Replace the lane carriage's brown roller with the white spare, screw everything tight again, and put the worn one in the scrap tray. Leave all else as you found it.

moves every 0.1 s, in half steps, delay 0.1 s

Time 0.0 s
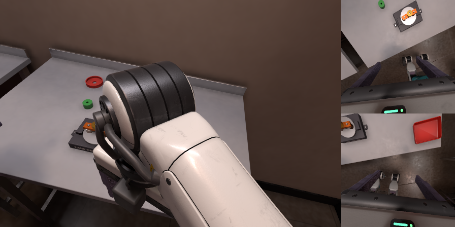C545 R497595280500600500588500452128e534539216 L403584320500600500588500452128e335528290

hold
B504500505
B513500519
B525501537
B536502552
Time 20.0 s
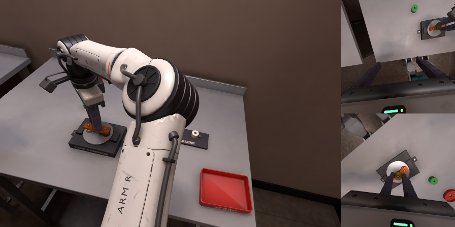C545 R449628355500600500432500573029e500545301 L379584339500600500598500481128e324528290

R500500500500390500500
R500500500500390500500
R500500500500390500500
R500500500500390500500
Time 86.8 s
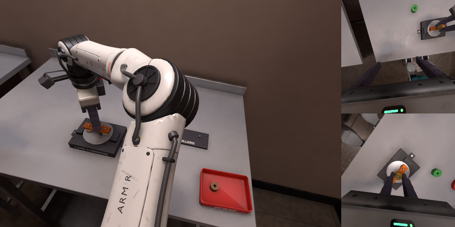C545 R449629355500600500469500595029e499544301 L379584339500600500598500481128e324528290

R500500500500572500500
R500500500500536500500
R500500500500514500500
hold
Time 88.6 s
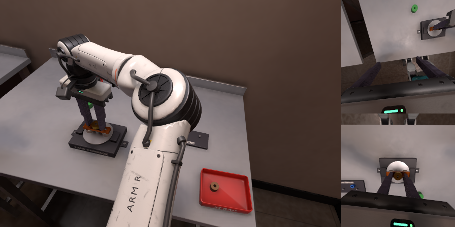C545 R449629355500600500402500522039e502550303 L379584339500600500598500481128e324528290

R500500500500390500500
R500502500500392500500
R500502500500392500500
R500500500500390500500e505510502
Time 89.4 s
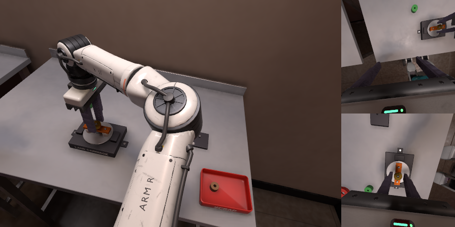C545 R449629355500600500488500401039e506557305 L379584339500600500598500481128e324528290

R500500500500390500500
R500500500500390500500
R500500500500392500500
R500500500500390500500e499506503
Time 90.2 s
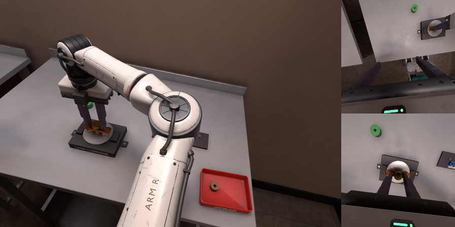C545 R449629355500600500600500498039e506563307 L379584339500600500598500481128e324528290

R500500500500430500500
hold
R500500500500532500500
R500500500500584500500
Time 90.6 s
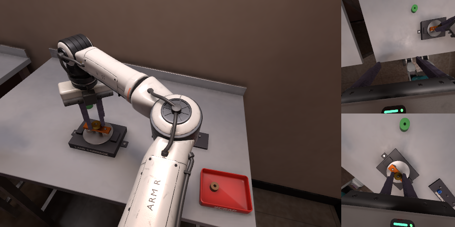C545 R449629355500600500588500548029e507565307 L379584339500600500598500481128e324528290

R500500500500606500500e498484496
R500500500500610500500
R500500500500610500500
R500500500500610500500
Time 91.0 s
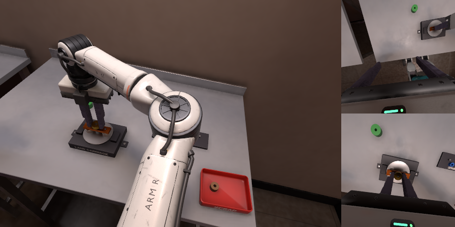C545 R449629355500600500598500478028e507562307 L379584339500600500598500481128e324528290

R500500500500610500500
R500500500500610500500
R500500500500610500500
R500500500500610500500e494480496
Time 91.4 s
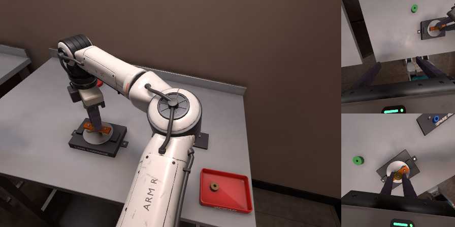C545 R449629355500600500549500413028e506560306 L379584339500600500598500481128e324528290

R500500500500610500500
R500500500500610500500
R500500500500610500500
R500500500500610500500
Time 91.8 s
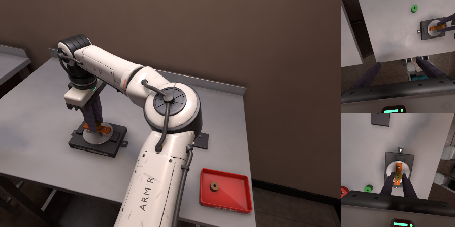C545 R449629355500600500469500405028e505557305 L379584339500600500598500481128e324528290

R500500500500610500500
R500500500500610500500
R500500500500610500500e491476493
R500500500500610500500
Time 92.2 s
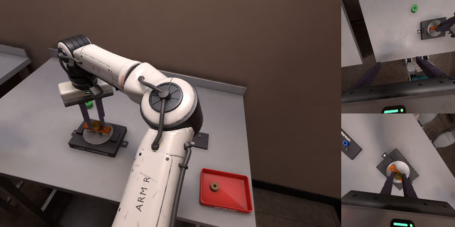C545 R449629355500600500409500459028e504554304 L379584339500600500598500481128e324528290

R500500500500610500500
R500500500500610500500
R500500500500610500500
R500500500500610500500
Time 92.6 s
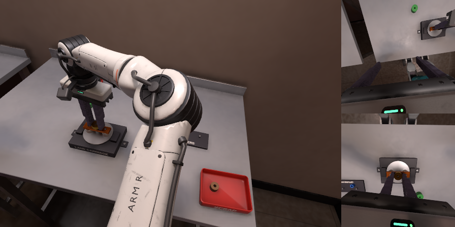C545 R449629355500600500405500531028e502549303 L379584339500600500598500481128e324528290

R500500500500610500500
R500500500500610500500
R500500500500610500500
R500500500500602500511e481476490
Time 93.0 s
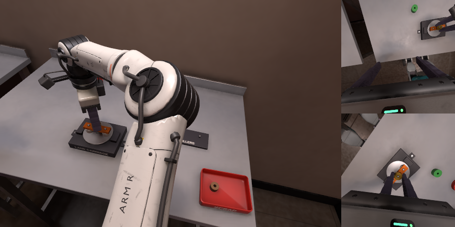C545 R449629355500600500469500595028e500545302 L379584339500600500598500481128e324528290

R500500500500570500500
R500500500500536500500
R500500500500514500500
hold
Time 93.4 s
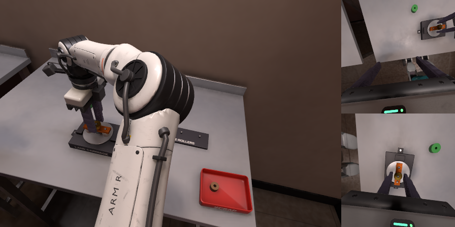C545 R449629355500600500523500597039e497542300 L379584339500600500598500481128e324528290

hold
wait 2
R500500500500454500500
R500500500500408500500
R500500500500390500500
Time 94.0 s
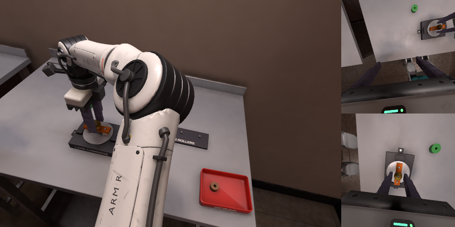C545 R449629355500600500511500599039e498543301 L379584339500600500598500481128e324528290

R500500500500390500500
R500500500500390500500
R500500500500390500500
R500500500500390500500
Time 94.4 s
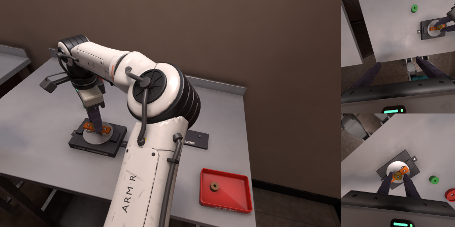C545 R449629355500600500434500575039e501548302 L379584339500600500598500481128e324528290

R500500500500390500500
R500502500500392500500
R500502500500392500500e506514504
R500500500500390500500
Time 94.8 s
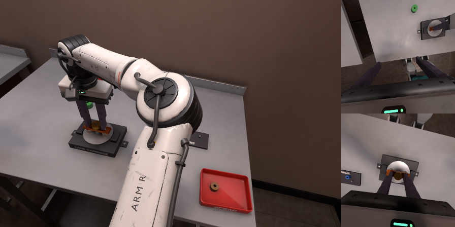C545 R449629355500600500400500501039e504552304 L379584339500600500598500481128e324528290

R500498500500390500500
R500500500500390500500
R500500500500390500500
R500502500500390500500
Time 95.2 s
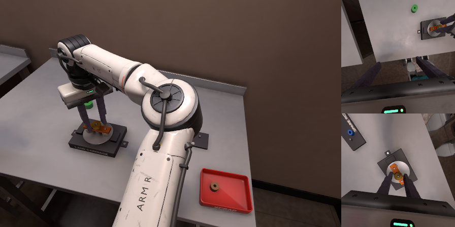C545 R449629355500600500432500427039e505556305 L379584339500600500598500481128e324528290

R500500500500390500500e502510504
R500500500500390500500
R500500500500390500500
R500500500499390498500
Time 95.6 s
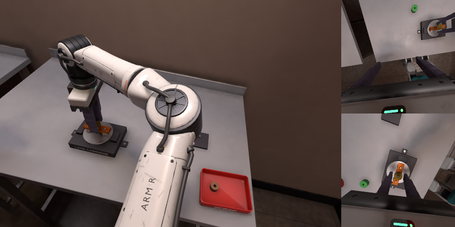C545 R449629355500600500509500400039e506559306 L379584339500600500598500481128e324528290

R500500500499392498500
R500500500500392500500
R500500500498390501500
R500502500500390500500e499506503
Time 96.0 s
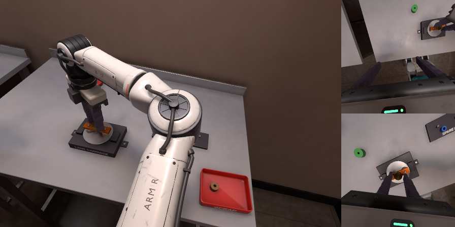C545 R449629355500600500579500439039e507562306 L379584339500600500598500481128e324528290

R499500498500390500500
R500500500500390500500
R500500500500396500481
R500500500500428500500
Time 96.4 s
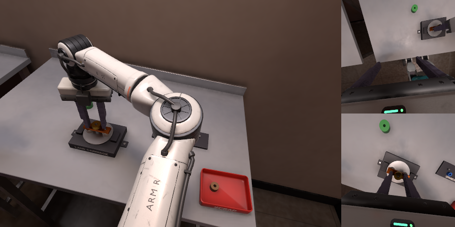C545 R449629355500600500598500518039e507564307 L379584339500600500598500481128e324528290

hold
R500500500499534498500
R500500500500584500500
R500500500502606499500
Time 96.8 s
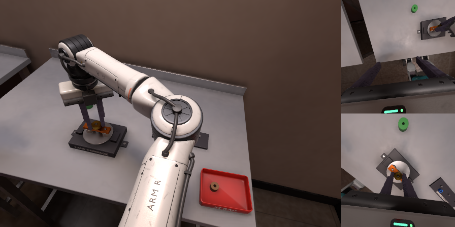C545 R449629355500600500593500538029e507565307 L379584339500600500598500481128e324528290

R500500500500610500500e498482496
R500500500500610500500
R500500500500610500500
R500500500500610500500
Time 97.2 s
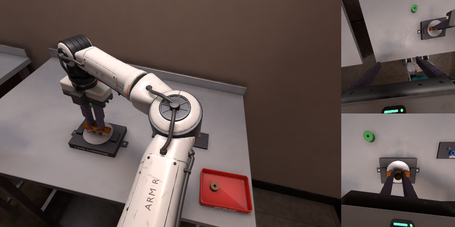C545 R449629355500600500591500458029e507562306 L379584339500600500598500481128e324528290

R500500500500610500500
R500500500500610500500
R500500500500610500500
R500500500500610500500
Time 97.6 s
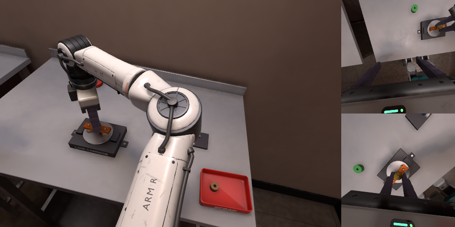C545 R449629355500600500530500405029e506560306 L379584339500600500598500481128e324528290

R500500500500610500500e494482496
R500500500500610500500
R500500500500610500500
R500500500500610500500
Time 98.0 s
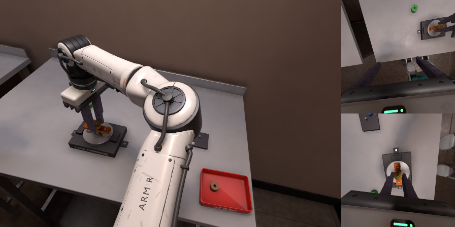C545 R449629355500600500450500414029e505556305 L379584339500600500598500481128e324528290

R500500500500610500500
R499500498500610500500e491480495
R499500498500610500500
R499500498500610500500
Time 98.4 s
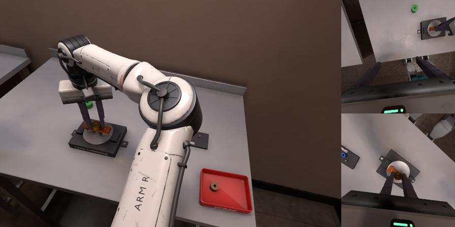C545 R449629355500600500402500479029e504553304 L379584339500600500598500481128e324528290

R499500498500610500500
R499500498500610500500
R500500500500610500500e486478493
R500500500500610500500
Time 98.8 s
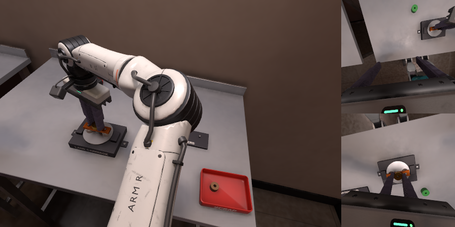C545 R449629355500600500413500550029e502549303 L379584339500600500598500481128e324528290

R500500500500612500500
R503500501500614500500
R503500501500606500500
R502500499500566500500
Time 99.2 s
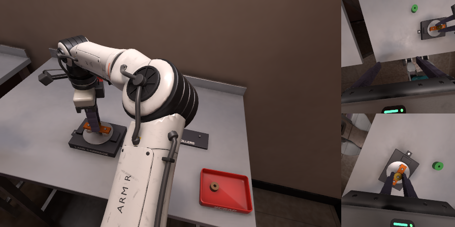C545 R449629355500600500488500599029e499545301 L379584339500600500598500481128e324528290

R500500500500524500500
hold
hold
R500500500500514500500
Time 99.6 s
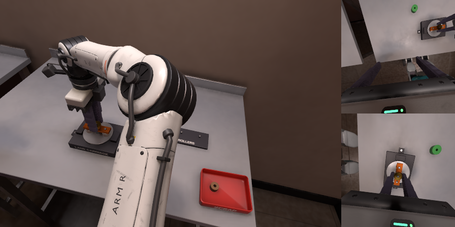C545 R449629355500600500517500599029e498543301 L379584339500600500598500481128e324528290

R500500500500526500500
R500500500500520500500
hold
hold
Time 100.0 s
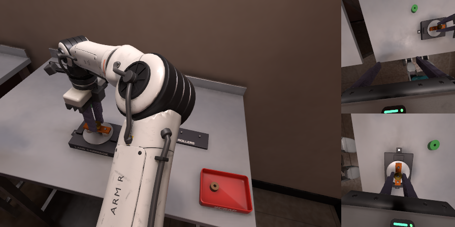C545 R449629355500600500529500596029e498543300 L379584339500600500598500481128e324528290

R500498500500514500500
R500498500500526500500
R500500500500520500500
hold
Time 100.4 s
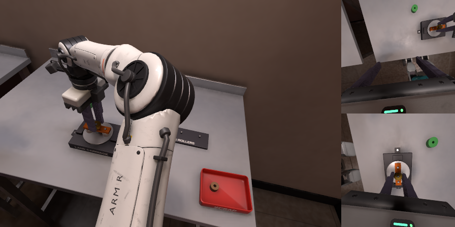C545 R449629355500600500537500593029e497542300 L379584339500600500598500481128e324528290

hold
R500500500500504500516
hold
hold
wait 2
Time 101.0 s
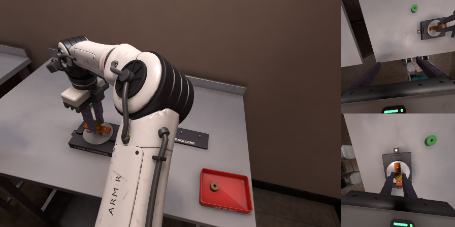C545 R449629355500600500540500592028e497542300 L379584339500600500598500481128e324528290

hold
R500496500500500500540
R500480500500500500540
R499458498500498500540
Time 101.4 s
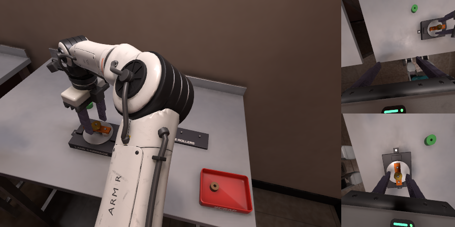C545 R449629355500600500541500591066e497542300 L379584339500600500598500481128e324528290

R497436488500486500540
R495424478500474500540
R494426459500468500540
R490434444499466498540
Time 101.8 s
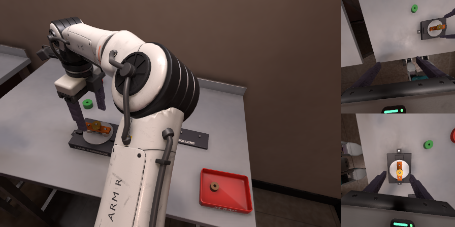C545 R448616352500600501531500595084e498537297 L379584339500600500598500481128e324528290

R489446440499468498527
R490458448498470501500e513472473
R494472464498474501500
R498482479498482501500
